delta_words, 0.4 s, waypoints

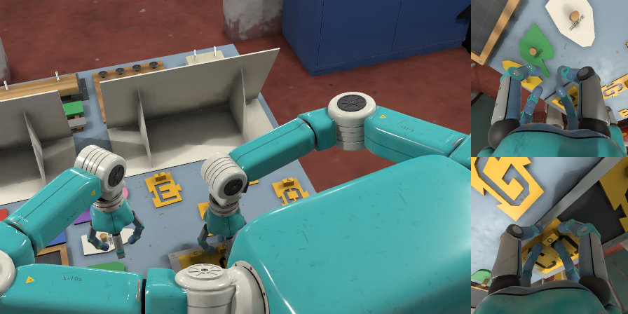R -33 1045 805, -2 100 -1, 31 0 -95, 30, tips 0 -22 123, 27 0 122, 0 21 122, -26 0 122. L -243 970 757, 0 100 2, -30 -1 95, 37, tips 0 25 123, 25 0 123, 0 -25 123, -25 0 123. Camera 1072, -1 70 72, 100 1 0

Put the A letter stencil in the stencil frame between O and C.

R right 10 up 30 away 30 tipaway 0 open 7t500497500i498500501m500504500r501500501 L right 0 tipaway 0 open 1t500500500i500500500m500500500r500500500
